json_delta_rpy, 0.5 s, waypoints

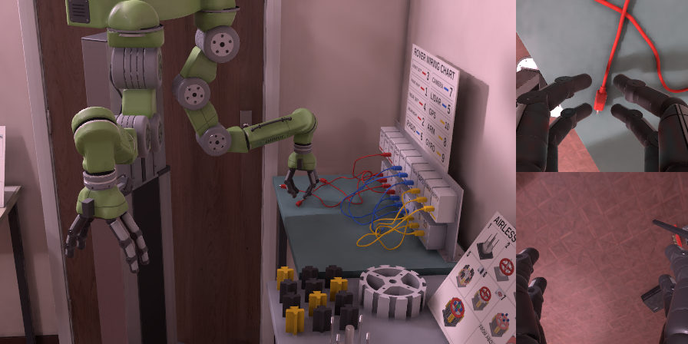R 296 -618 297, 0 0 -100, 100 7 0, 126, tips 18 -74 147, 18 74 147, -18 74 147, -18 -74 147. L 284 402 39, 0 0 -100, 98 18 0, 21, tips 19 19 146, 18 -19 147, -18 -19 147, -18 18 147. Base. Camera 1062 -1501 918, -41 83 -37, 89 45 1

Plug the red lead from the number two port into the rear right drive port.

{"right": {"position": {"x": 0.1, "y": 0.1, "z": 0.0}, "thumb": {"thumb_x": 0.0, "thumb_y": 0.1, "thumb_z": 0.0}, "index": {"index_x": 0.0, "index_y": -0.1, "index_z": 0.0}, "middle": {"middle_x": 0.0, "middle_y": -0.1, "middle_z": 0.0}, "ring": {"ring_x": 0.0, "ring_y": 0.1, "ring_z": 0.0}}, "left": {"position": {"x": -0.5, "y": 4.4, "z": -26.4}, "rotation": {"roll": -0.5, "pitch": -0.1, "yaw": -1.0}, "thumb": {"thumb_x": 0.0, "thumb_y": -0.1, "thumb_z": 0.0}, "index": {"index_x": 0.0, "index_y": 0.4, "index_z": 0.1}, "middle": {"middle_x": 0.0, "middle_y": 0.1, "middle_z": 0.0}, "ring": {"ring_x": 0.0, "ring_y": -0.1, "ring_z": 0.0}}}
